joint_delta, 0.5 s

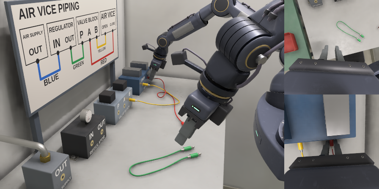R joints 10 56 -11 62 -18 37 -8, 669 -391 48, 32 -13 -94, 1 -99 14, 15. L joints 40 -3 6 115 4 43 -59, 371 393 219, 37 -12 -92, -31 -95 0, 23. Torso joints 539. Base. Camera 314 859 515, 28 -87 -40, -95 -31 1

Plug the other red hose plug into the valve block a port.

R496482498519499500501509 L500501500500500500500500 B500500500
